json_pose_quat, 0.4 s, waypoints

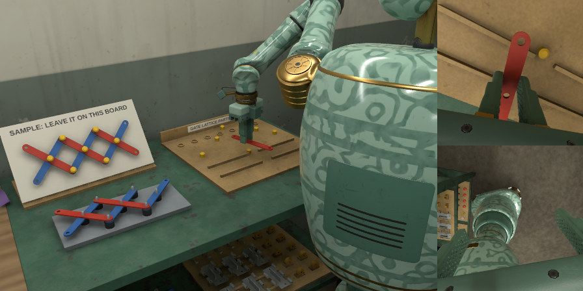R 344 -201 332, 0 0 -100, 0 -100 0, 110. L 221 483 91, 1 0 -100, 99 -13 1, 19. Base. Camera -804 -140 628, 74 53 -42, 57 -82 -3
{"right": {"position": [0.344, -0.201, 0.332], "rotation": [0.000, -1.000, 0.000, 0.001], "gripper": 0.110}, "left": {"position": [0.221, 0.483, 0.091], "rotation": [0.001, 0.752, 0.659, 0.003], "gripper": 0.019}, "base": [0.000, 0.000, 0.000]}

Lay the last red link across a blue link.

{"left": {"position": [0.063, 0.532, 0.092], "rotation": [-0.001, 0.633, 0.774, -0.001], "gripper": 0.015}}
